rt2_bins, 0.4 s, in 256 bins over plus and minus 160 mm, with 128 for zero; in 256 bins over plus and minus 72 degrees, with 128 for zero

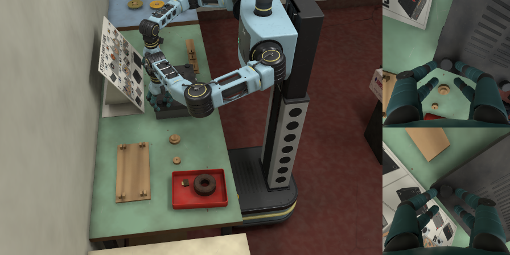R 486 -190 919, 0 0 -100, -84 55 0, 31, tips 19 -24 131, 19 24 131, -19 23 131, -19 -23 131. L 469 49 919, 0 0 -100, -93 -36 0, 31, tips 18 23 131, 19 -24 131, -19 -23 131, -19 23 131. Base. Camera 428 1248 2030, -5 -68 -73, -99 11 -4

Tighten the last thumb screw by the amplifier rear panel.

0 115 127 127 128 128 215 183 128 128 128 128 128 128 128 128 128 128 128 128 121 117 128 128 128 216 184 128 128 128 128 128 128 128 128 128 128 128 128 128 128 128
